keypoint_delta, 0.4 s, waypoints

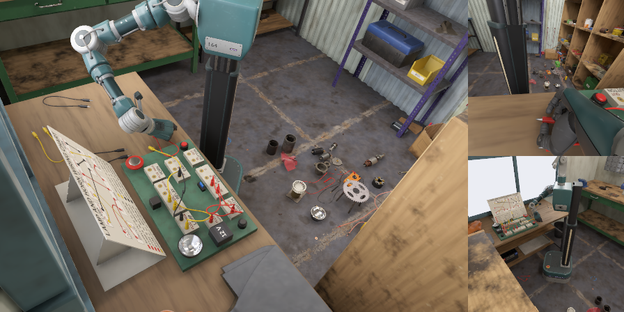R -151 1008 1006, -9 87 49, 99 1 17, 10, tips 17 29 106, 18 65 108, 6 43 74, -10 40 66, -21 39 59. Base. Camera 1791, 10 74 67, 99 -14 0

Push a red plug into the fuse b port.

R498504502496499502505499504t499500500i500499501m500500500r500500500l500500500 B500500500
